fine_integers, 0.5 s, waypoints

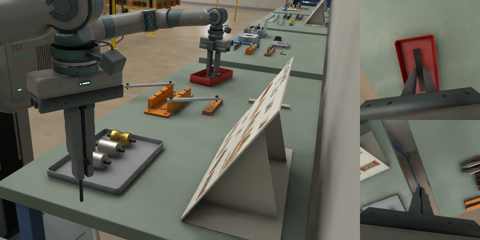R 693 -418 156, 0 0 -100, -39 -92 0, 4. L 485 668 20, 0 0 -100, 99 -13 0, 20. Base. Camera 1052 -806 467, -40 83 -39, 89 45 5
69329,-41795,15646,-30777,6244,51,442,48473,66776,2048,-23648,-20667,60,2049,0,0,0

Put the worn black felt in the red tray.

69331,-41802,15646,-30764,6241,62,0,48491,66787,1923,-23641,-20660,72,3449,-5,5,-5
